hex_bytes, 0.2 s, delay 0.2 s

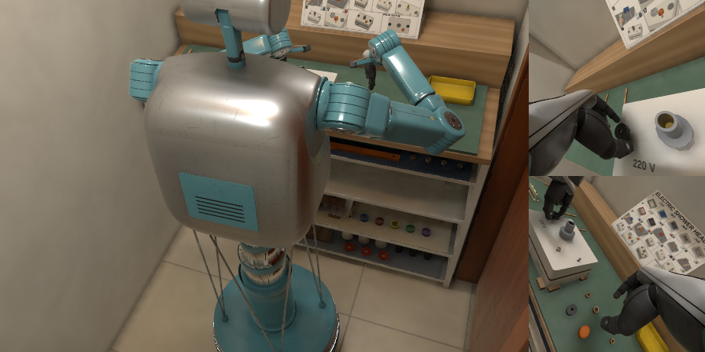R 223 1006 1260, 0 100 0, -1 0 100, 25, tips 15 19 124, 16 75 126, 6 44 74. L -59 1052 1396, 1 100 0, 28 0 -96, 25, tips 15 -19 125, 15 -75 126, 6 -44 74. Base. Camera 1984, -8 74 66, 99 10 0

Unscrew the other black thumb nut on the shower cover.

800800800800800800BE28008008008008008008008008008078017FD7FB7FEAE0BC0800800800800800800800800800800800800
